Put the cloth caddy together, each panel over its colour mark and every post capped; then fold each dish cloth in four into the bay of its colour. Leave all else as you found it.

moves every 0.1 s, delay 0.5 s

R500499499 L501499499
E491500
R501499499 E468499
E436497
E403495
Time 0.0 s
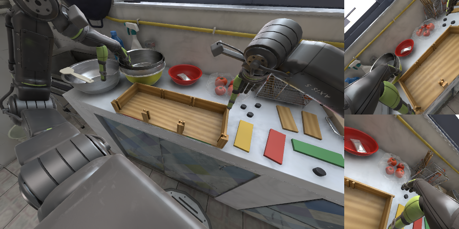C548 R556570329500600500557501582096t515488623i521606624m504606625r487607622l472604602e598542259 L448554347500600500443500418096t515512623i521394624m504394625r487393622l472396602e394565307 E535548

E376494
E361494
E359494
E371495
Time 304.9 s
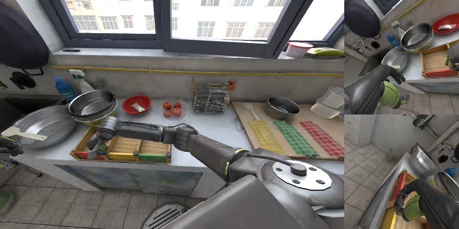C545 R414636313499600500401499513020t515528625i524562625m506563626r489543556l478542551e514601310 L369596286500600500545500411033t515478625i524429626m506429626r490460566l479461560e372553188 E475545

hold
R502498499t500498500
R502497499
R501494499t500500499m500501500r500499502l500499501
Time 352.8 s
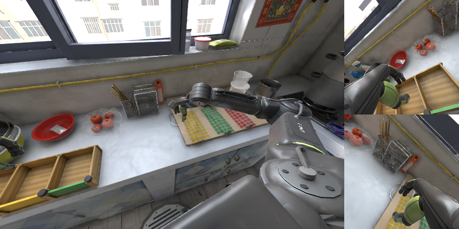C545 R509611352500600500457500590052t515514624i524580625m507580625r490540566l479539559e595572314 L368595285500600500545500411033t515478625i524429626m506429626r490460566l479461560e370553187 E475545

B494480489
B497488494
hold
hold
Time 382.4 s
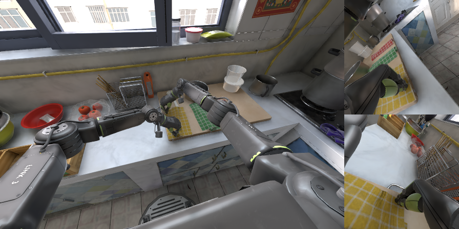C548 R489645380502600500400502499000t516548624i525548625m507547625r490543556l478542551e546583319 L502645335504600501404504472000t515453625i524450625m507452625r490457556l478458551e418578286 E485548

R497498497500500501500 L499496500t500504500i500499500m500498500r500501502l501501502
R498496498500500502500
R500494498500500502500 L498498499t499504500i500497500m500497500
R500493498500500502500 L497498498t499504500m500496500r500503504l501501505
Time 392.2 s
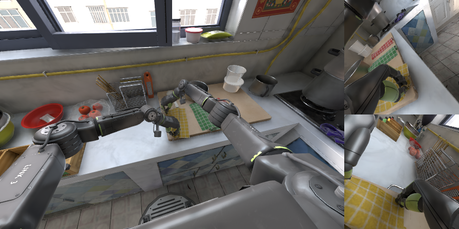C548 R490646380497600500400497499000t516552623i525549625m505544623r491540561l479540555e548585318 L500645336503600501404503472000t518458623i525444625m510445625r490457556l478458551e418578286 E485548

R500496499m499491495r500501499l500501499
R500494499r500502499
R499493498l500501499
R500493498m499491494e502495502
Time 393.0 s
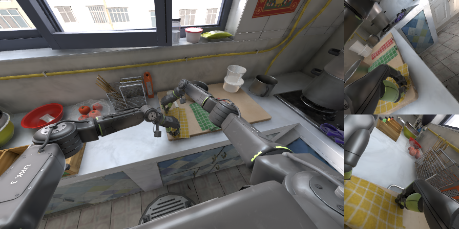C548 R490644380497600500400497499000t515553622i525548625m505540621r490542557l478541551e549585318 L500645336503600501404503472000t518458623i525444625m509445625r490457556l478458551e418578286 E485548

R504497500500495498500t499482502i498511500m501518504l500499503
R503498499501496499500t499469504i499521501m501527506r500500502
R503498499501497499500t498474502i499519500m500521502r500500502l500500502
Rm500518501r500500502l501500502
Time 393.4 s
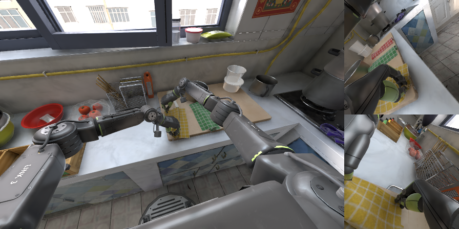C548 R491643380498600500400498495000t516552622i526549625m505542621r490541559l479540554e547582319 L500645336503600501404503472000t518458623i525444625m509445625r490457556l478458551e418578286 E485548

Rt500490500r500500502
Ri500502500m500504500r500500502l500500502
Rl500500501
hold
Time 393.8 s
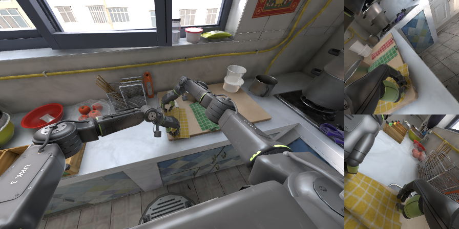C548 R492643381500600500401500489023t515529624i524568626m506565625r490541563l478539557e544580320 L500645336503600501404503472000t518458623i525444625m509445625r490457556l478458551e418578286 E485548

hold
R500499497
hold
hold
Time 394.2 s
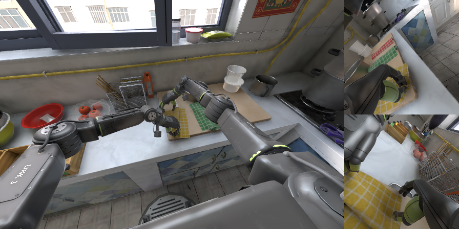C548 R492643381500600500401500488050t515514624i523580626m506579625r490541566l479539560e543579320 L500645336503600501404503472000t518458623i525444625m509445625r490457556l478458551e418578286 E485548

R500498497
hold
Rt500502500i500499500m500499500
R499500497t500507499i500497499m500497499r500500499l500500499
R499501496t500502500i500499500m500499500r500499500l501500500
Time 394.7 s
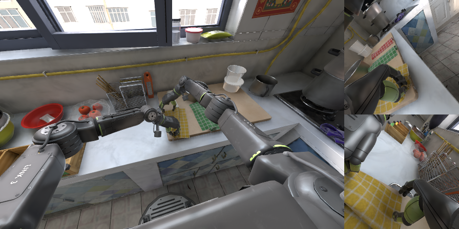C548 R492643381500600500401500488050t515514624i523580626m506579625r490541566l479539560e544580320 L500645336503600501404503472000t518458623i525444625m509445625r490457556l478458551e418578286 E485548

R499502495t501511498i500494499m500494499r500500499l500500499
R500503495t500501500i500499500m500500501r500500501l500500501
R500503496t500498500i500499500m500499500
R500503498
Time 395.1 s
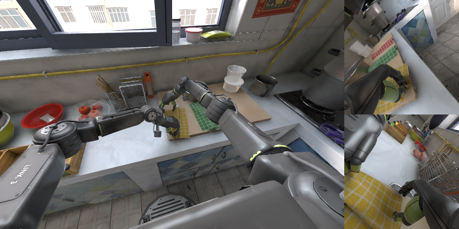C548 R492643381500600500401500488049t515515624i523579626m506579625r490541566l479539560e544580319 L500645336503600501404503472000t518458623i525444625m509445625r490457556l478458551e418578286 E485548

R499502498
R499501498
R500501498
hold
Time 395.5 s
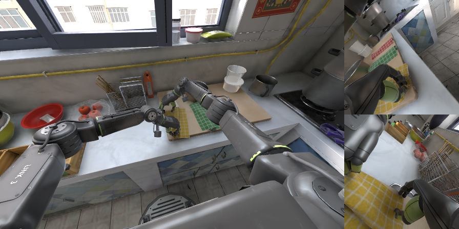C548 R492644380500600500401500488038t515522624i523575625m506576625r490540566l479539559e546582319 L500645336503600501404503472000t518458623i525444625m509445625r490457556l478458551e418578286 E485548

R500501497
Rt500500501
hold
Rt500500501m500501501
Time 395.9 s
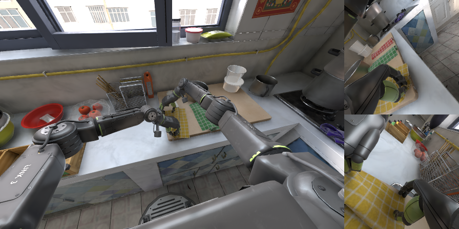C548 R492645380500600500401500488043t515518624i523576625m506575625r490540566l479539560e544582319 L500645336503600501404503472000t518458623i525444625m509445625r490457556l478458551e418578286 E485548

Rt500502500i500499500m500499500
Rt501511498i500495499m500495499r500500498l500501498
Rt501519496i499491499m500491498r500500497l501500497
Rt501518496i499492499m500492498l501500497
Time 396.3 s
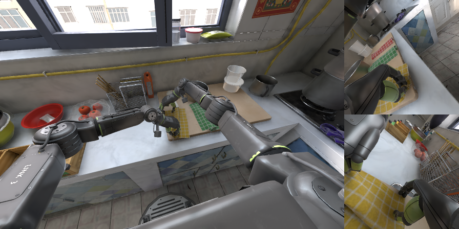C548 R492645380500600500401500488043t515518625i523576625m506575625r490540566l479539560e544582319 L500645336503600501404503472000t518458623i525444625m509445625r490457556l478458551e418578286 E485548

Rt500509498r500500497l501501497
R500500498t500499501i500498500m500498500r500500497l501500497
Rm500500501l500500498
Rt500494502i501501501m500502501r500500501l501500501
Rt499490502i501504501m500505501r500500503l500500503
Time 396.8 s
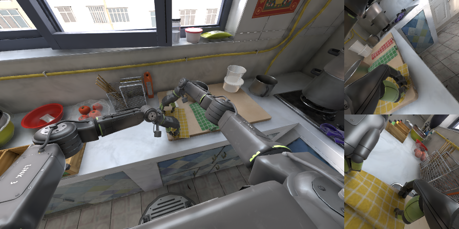C548 R492646380501600500401501488024t516531622i523569624m506569624r490540564l479539558e544582319 L500645336503600501404503472000t518458623i525444625m509445625r490457556l478458551e418578286 E485548

Rt499488502i501505501m500506501r500500504l500500504
Rt499488502i500505501
Rt500490501i500504500m500503501r500500502
Rt500493501i500501500m500500501l500500501
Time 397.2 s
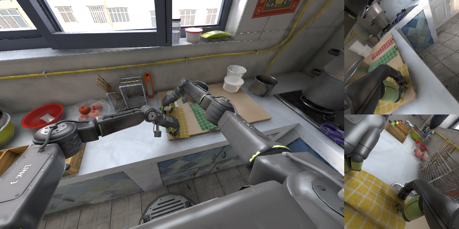C548 R492646380500600500401500488018t516533622i523567624m506566624r490540561l479539555e544582319 L500645336503600501404503472000t518458623i525444625m509445625r490457556l478458551e418578286 E485548

Rm500500501
Rt500504500i500497500m500499500
Rt501513498i499494499m500496499r500500498l500500498
Rt502519496i499491499m500493498r500500497
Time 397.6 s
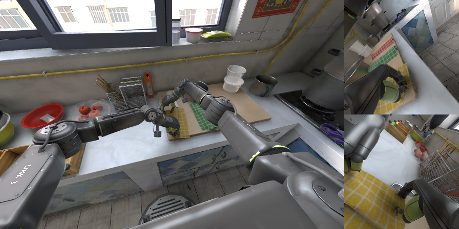C548 R492646380500600500401500488032t515525624i524572625m506572625r490540565l479539559e544582319 L500645336503600501404503472000t518458623i525444625m509445625r490457556l478458551e418578286 E485548

Rl501500497
Rt500505499i500497499r500500497
Rt499498501i500499500m500499500
Rt499495502i500501500m500501501
